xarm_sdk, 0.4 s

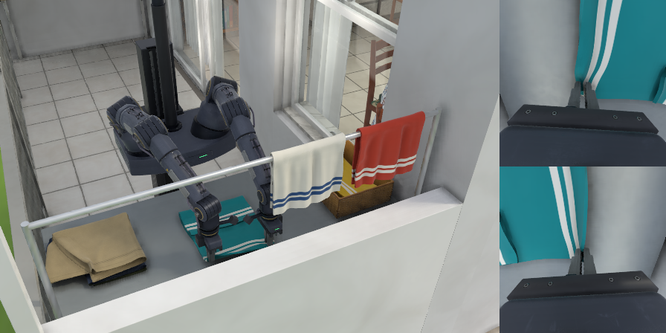R 638 -97 835, 0 0 -100, 100 0 0, 4. L 642 125 816, 1 0 -100, -100 0 -1, 8. Base. Camera 1794 -497 2143, -72 34 -60, 43 90 0
right.set_servo_cartesian([638.4, -96.8, 834.9, -179.8, 0.2, 89.9])
right.set_gripper_position(30)
left.set_servo_cartesian([641.6, 125.2, 816.0, -179.6, -0.3, -90.0])
left.set_gripper_position(61)
base.move(0.0, 0.0, 0.0)

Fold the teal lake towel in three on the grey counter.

right.set_servo_cartesian([636.4, -96.9, 840.2, -180.0, 0.2, 90.2])
right.set_gripper_position(17)
left.set_servo_cartesian([637.6, 125.9, 826.4, -179.6, -0.2, -89.9])
left.set_gripper_position(19)
base.move(-0.1, -0.1, 0.0)
